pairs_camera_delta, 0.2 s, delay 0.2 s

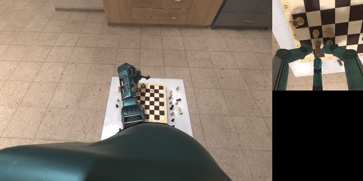R -14 -35 907, 0 52 86, -66 64 -39, 25, tips 0 -21 152, 18 11 153, -18 10 153. Camera 1264, 0 -52 -86

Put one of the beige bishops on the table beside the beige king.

position x=+0 y=+10 z=+16 rotation rx=+0.2 ry=+0.0 rz=+0.0 grip=-1 thumb thumb_x=+0 thumb_y=+0 thumb_z=+0 index index_x=+0 index_y=+0 index_z=+0 middle middle_x=+0 middle_y=+0 middle_z=+0
